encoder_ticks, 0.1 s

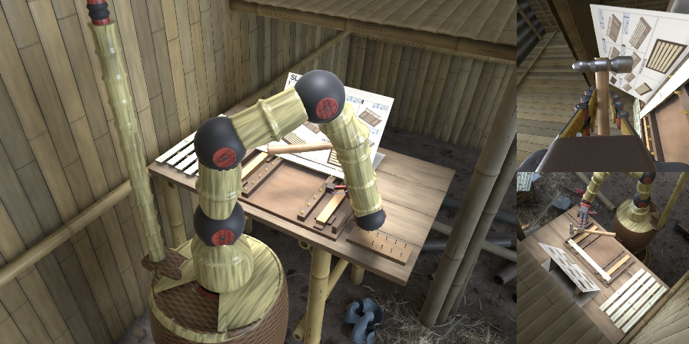R joints 45 5 53 103 96 98 -72, 522 -106 982, 74 66 16, 13 9 -99, 22. Torso joints 78. Base. Camera -522 -485 1713, 66 44 -61, 54 -84 -2
2563,2104,2648,3224,3141,3160,1226,22,78,0,0,2048

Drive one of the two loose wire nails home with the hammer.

2565,2105,2643,3217,3131,3156,1230,1,78,0,0,2048
